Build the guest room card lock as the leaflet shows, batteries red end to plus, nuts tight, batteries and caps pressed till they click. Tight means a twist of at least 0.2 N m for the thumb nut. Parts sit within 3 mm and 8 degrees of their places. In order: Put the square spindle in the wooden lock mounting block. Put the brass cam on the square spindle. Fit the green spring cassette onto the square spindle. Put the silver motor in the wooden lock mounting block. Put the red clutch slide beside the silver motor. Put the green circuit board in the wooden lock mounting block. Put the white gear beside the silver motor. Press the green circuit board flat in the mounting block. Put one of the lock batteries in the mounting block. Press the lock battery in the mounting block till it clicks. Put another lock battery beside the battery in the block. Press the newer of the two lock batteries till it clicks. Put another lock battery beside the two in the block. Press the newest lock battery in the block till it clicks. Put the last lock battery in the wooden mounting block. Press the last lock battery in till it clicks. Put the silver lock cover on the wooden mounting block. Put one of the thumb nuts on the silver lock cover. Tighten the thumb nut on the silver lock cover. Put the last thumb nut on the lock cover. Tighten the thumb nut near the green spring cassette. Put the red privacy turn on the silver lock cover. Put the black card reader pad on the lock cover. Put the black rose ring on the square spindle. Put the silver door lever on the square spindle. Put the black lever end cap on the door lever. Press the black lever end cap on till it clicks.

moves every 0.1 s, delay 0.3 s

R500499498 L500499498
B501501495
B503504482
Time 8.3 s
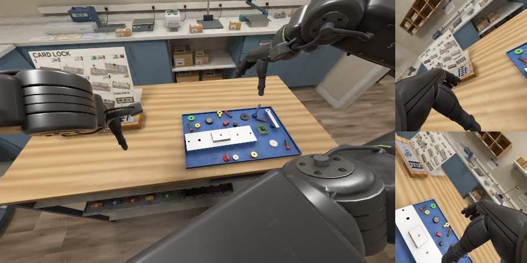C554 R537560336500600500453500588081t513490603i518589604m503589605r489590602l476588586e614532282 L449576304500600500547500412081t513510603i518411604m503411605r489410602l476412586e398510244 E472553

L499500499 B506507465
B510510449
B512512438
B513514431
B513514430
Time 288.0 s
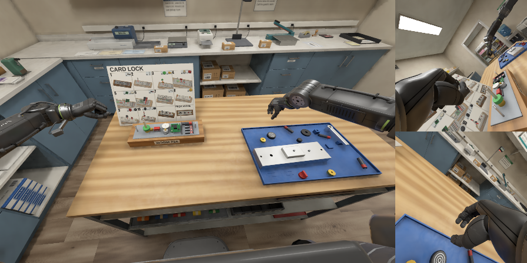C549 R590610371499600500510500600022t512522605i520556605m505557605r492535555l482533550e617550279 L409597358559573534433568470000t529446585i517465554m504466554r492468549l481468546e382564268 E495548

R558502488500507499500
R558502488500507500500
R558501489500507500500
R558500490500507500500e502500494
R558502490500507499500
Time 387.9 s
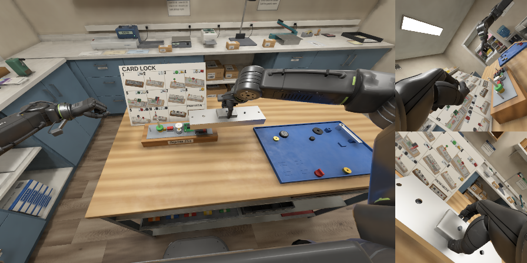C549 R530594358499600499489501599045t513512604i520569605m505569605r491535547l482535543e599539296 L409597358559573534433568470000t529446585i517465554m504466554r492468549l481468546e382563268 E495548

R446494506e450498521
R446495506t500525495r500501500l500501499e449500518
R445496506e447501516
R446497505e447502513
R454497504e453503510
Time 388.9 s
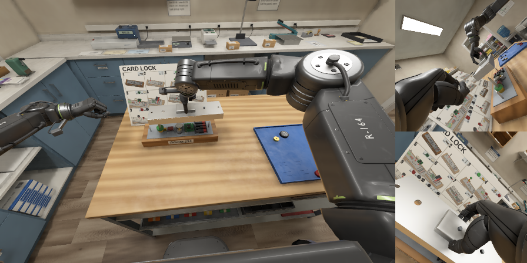C549 R487592364499600499490501600044t511511605i520568605m505569605r491536547l482536542e561537311 L409597357559573534433568470000t529446585i517465554m504466554r492468549l481468546e382562268 E495548

R492502500e489504501
R495502499
R498505499
R500508498
R501510499
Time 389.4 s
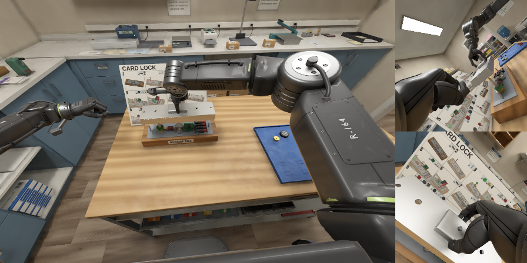C549 R479593364499600499490501600044t512512605i520568605m505569605r491536547l482536542e553538312 L409596357559573534433568470000t529446585i517465554m504466554r492468549l481468546e382562268 E495548

R502510499
R502506499
hold
hold
hold
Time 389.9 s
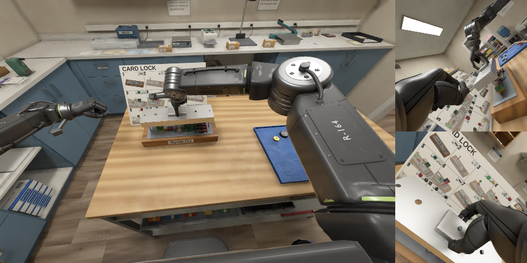C549 R479598364499600499490501600044t512512604i520568605m505569605r491536547l482536542e552541313 L409597357559573534433568470000t529446585i517465554m504466554r492468549l481468546e382562268 E495548

hold
hold
R502497498
R503497498
hold
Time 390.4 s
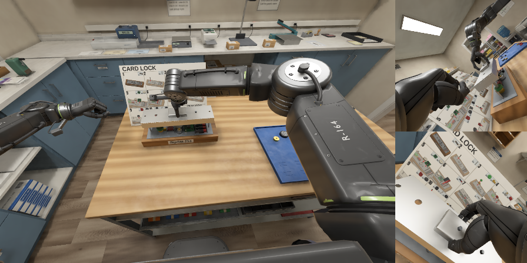C549 R479599364499600499490500600044t512512604i520568605m505569605r491536547l482536542e552541313 L409597357559573534433568470000t529446585i517465554m504466554r492468549l481468546e382562268 E495548

hold
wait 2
R501499498
R501501498
R501503498
R501503498
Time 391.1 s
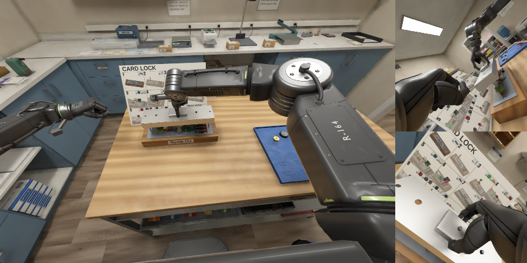C549 R479599364499600499490500600044t512512604i520568605m505569605r491536547l482536542e553541313 L409597357559573534433568470000t529446585i517465554m504466554r492468549l481468546e382562268 E495548

R501503499
R502502499
hold
R502499498t503525494
hold
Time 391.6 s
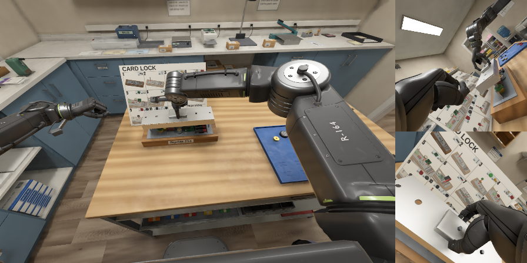C549 R479600364499600499490501600044t512512604i520568605m505569605r491536547l482536542e552542313 L409597357559573534433568470000t529446585i517465554m504466554r492468549l481468546e382562268 E495548

hold
hold
R501498498
R500499498
R500501498500499500500
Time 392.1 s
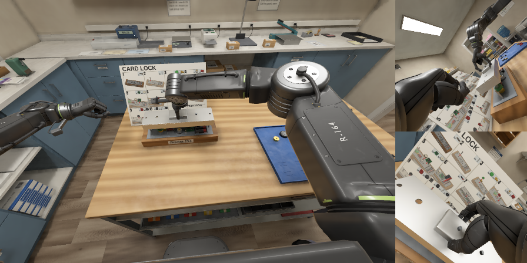C549 R479601364499600499490500600044t513512605i520568605m505568605r491536547l482536542e552543313 L409597357559573534433568470000t529446585i517465554m504466554r492468549l481468546e382562268 E495548

R500501498
R501502498
R502502497
R503502497
R503502498
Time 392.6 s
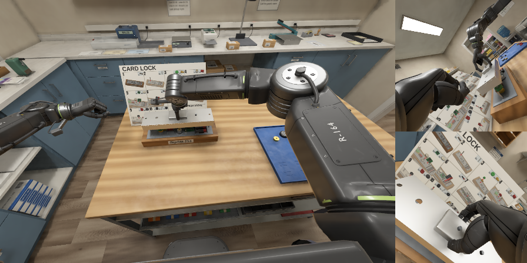C549 R479602364499600499490501599044t513512605i520568605m505568605r491536547l482536542e552544313 L409597357559573534433568470000t529446585i517465554m504466554r492468549l481468546e382562268 E495548

R502502498
R502502499
R501501498
hold
hold
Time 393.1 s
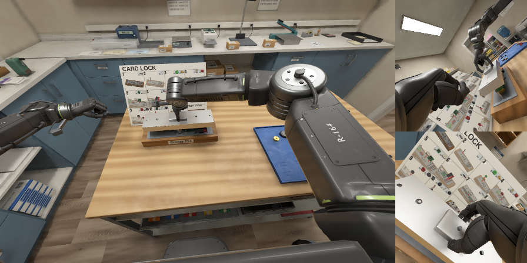C549 R479604364499600499489501599044t513512605i520568605m505568605r491536547l482536542e553545313 L409597357559573534433568470000t529446585i517465554m504466554r492468549l481468546e382562268 E495548

hold
R502498499
R502498500500500501500
hold
R501498499t501525494
R501499499
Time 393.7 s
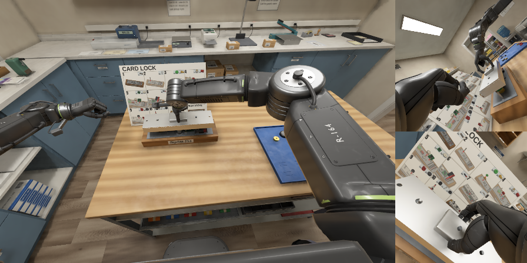C549 R479605364499600499489501599044t513512605i520568605m505568605r491536547l482536542e552545313 L409597357559573534433568470000t529446585i517465554m504466554r492468549l481468546e382562268 E495548

R501500498
R501500499
R501500498
R501500499
hold
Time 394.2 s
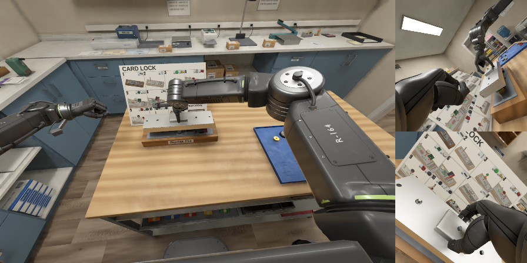C549 R479606364498600499489501599044t513512605i520568605m505568605r491536547l482536542e553546313 L409597357559573534433568470000t529446585i517465554m504466554r492468549l481468546e382562268 E495548

R502500499
hold
R502500498
R501499498
R501499498e496499500
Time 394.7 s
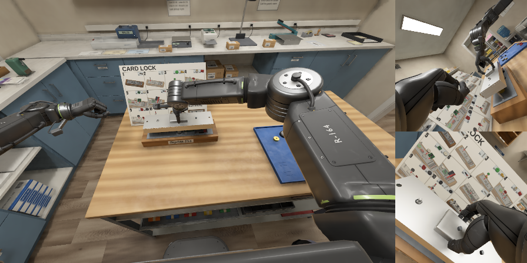C549 R479607364498600499489501599044t513512605i520568605m505568605r491536547l482536542e552546313 L409597357559573534433568470000t529446585i517465554m504466554r492468549l481468546e382562268 E495548

Re496498500
hold
hold
hold
hold
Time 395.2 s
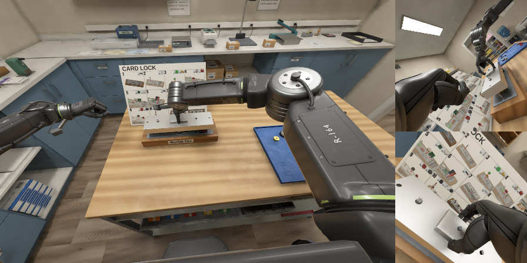C549 R479608364498600499489501599044t513512605i520568605m505568605r491536547l482536542e552546313 L409596357559573534433568470000t529446585i517465554m504466554r492468549l481468546e382562268 E495548

R501498498
R501500498
R501502498
R501503498
R502502499
R502502499
R502502498
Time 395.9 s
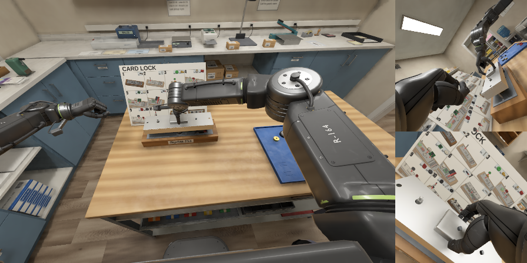C549 R479609364498600499489501599044t513512605i520568605m505568605r491536547l482536542e552546313 L409597357559573534433568470000t529446585i517465554m504466554r492468549l481468546e382562268 E495548

R502502498
R502501498
R501501498
R501501499
hold
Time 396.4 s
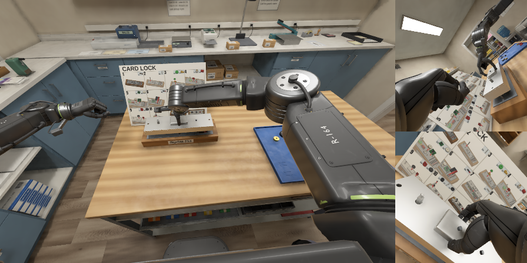C549 R479610364498600499489501599044t513512605i520568605m505568605r491536547l482536542e552548313 L409597357559573534433568470000t529446585i517465554m504466554r492468549l481468546e382562268 E495548

R502500498
R502500498
Rt500525494
hold
hold
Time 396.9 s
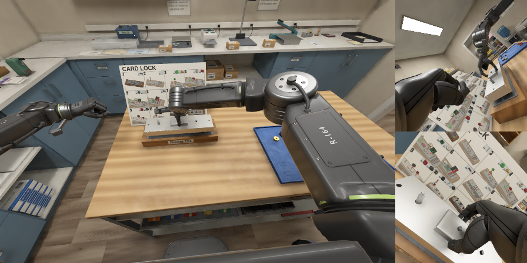C549 R479612364498600499489501599044t513512605i520568605m505568605r491536547l482536542e552548314 L409597357559573534433568470000t529446585i517465554m504466554r492468549l481468546e382562268 E495548

hold
R502498498
hold
R502499498
R501499499
R500500499
Rt503525494
R500501499
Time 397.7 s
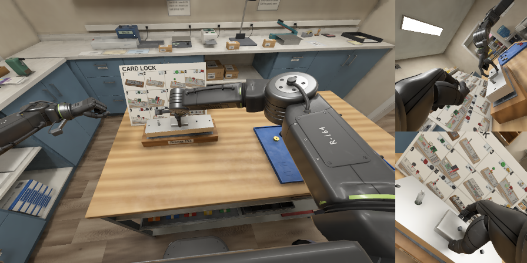C549 R479613364498600499489501599044t512512604i520568605m505569605r491536547l482536542e552549314 L409597357559573534433568470000t529446585i517465554m504466554r492468549l481468546e382562268 E495548

R500502499
R499502499
R500503499
R500504499
hold
R500505499
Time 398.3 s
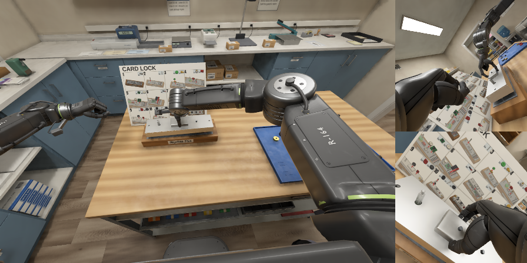C549 R479613365498600499489500599044t512511604i520568605m505568605r491536547l482536542e551549314 L409597358559573534433568470000t529446585i517465554m504466554r492468549l481468546e382563268 E495548

hold
R500506499
hold
R500507498
R500508498
Rt505526495m500489498
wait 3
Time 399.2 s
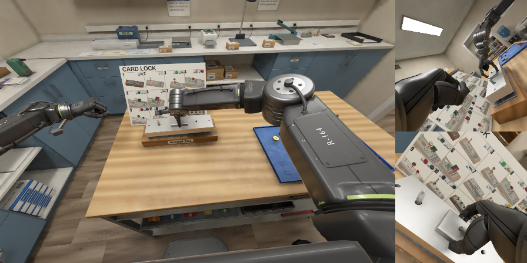C549 R479614365498600500490500599044t511511604i519568605m505568605r491536547l482536542e551550315 L409597358559573534433568470000t529446585i517465554m504466554r492468549l481468546e382563269 E495548

R500504498
R500503498
R500502499
R500501498
R501500498
R500499498
hold
R500498498
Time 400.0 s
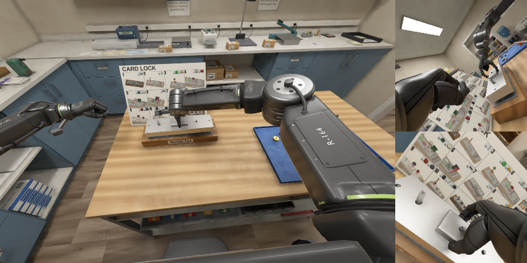C549 R479614365498600499489500599045t512511604i519568605m505568605r491536547l482536542e551550314 L409597358559573534433568470000t529446585i517465554m504466554r492468549l481468546e382563269 E495548

R501497498
R501496499
R501496499
hold
hold
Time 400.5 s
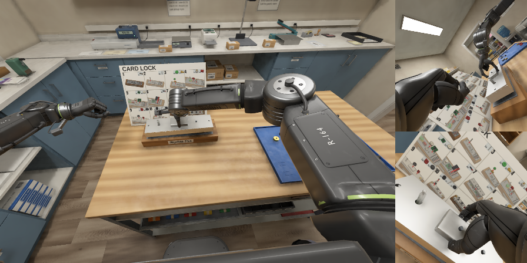C549 R479613364498600499489501599045t512511604i520568605m506568605r491536547l482536542e551550314 L409597358559573534433568470000t529446585i517465554m504466554r492468549l481468546e382562268 E495548

R502496498
hold
hold
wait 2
R501497499501500499500
hold
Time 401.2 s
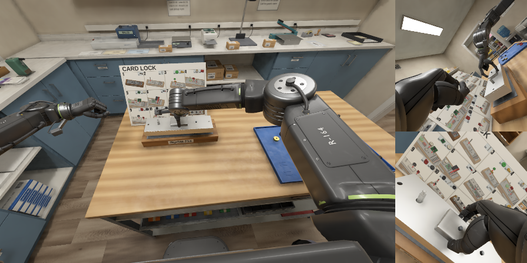C549 R479613364498600499489501599045t514511605i520568605m506568605r491536547l482536542e552549314 L409597357559573534433568470000t529446585i517465554m504466554r492468549l481468546e382562268 E495548

R502497499
R502497498
R502498498
R502499498
hold
R501499499
R501499499
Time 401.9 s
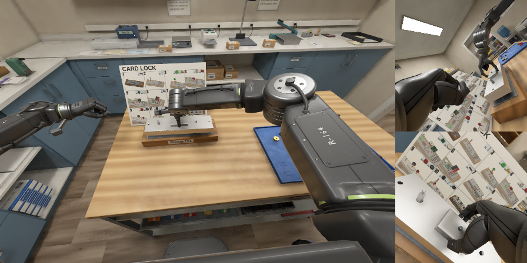C549 R479613364499600500489500599045t514511605i520568605m506568605r491536547l482536542e552549314 L409597357559573534433568470000t529446585i517465554m504466554r492468549l481468546e382562268 E495548

Rt501525494
hold
R502499498
hold
hold
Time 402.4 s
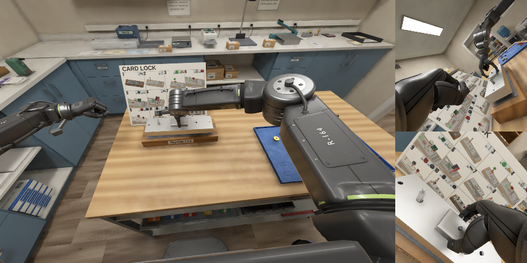C549 R479614364499600500489500599045t514511605i520568605m506568605r491536547l482536542e552550314 L409597357559573534433568470000t529446585i517465554m504466554r492468549l481468546e382562268 E495548

hold
R501497499
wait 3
R501497498500499500500
Re496499500
R500498498
hold
R500498498500500499500
